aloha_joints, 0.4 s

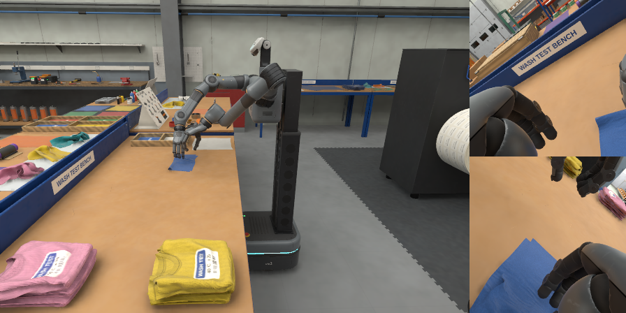R joints 99 9 -125 60 -1 28 105, 531 213 45, 0 1 -100, 4 100 1, 25, tips 17 26 124, 25 68 125, 6 67 125, -14 68 121. L joints 17 120 -50 143 20 -44 109, 466 359 137, 14 5 -99, -93 -32 -15, 31, tips 17 -23 123, 26 -70 124, 6 -71 124, -15 -71 121. Torso joints 649. Base. Camera 299 1761 606, -4 -94 -35, -100 4 1
[0.294, 2.091, -0.876, 2.489, 0.341, -0.762, 1.904, 0.32, 0.017, -0.023, 0.123, 0.026, -0.070, 0.124, 0.006, -0.071, 0.124, -0.015, -0.071, 0.121, 1.730, 0.163, -2.175, 1.049, -0.022, 0.481, 1.829, 0.26, 0.017, 0.026, 0.124, 0.025, 0.068, 0.125, 0.006, 0.067, 0.125, -0.014, 0.068, 0.121, 0.649, 0.000, 0.000, 0.000]

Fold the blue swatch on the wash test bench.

[0.398, 2.267, -1.080, 2.378, 0.043, -0.338, 2.024, 0.42, 0.016, -0.018, 0.123, 0.026, -0.076, 0.124, 0.006, -0.076, 0.124, -0.015, -0.076, 0.121, 1.738, 0.160, -2.185, 1.093, -0.023, 0.418, 1.867, 0.39, 0.017, 0.018, 0.124, 0.027, 0.076, 0.125, 0.006, 0.076, 0.125, -0.016, 0.076, 0.121, 0.649, 0.000, 0.000, 0.000]
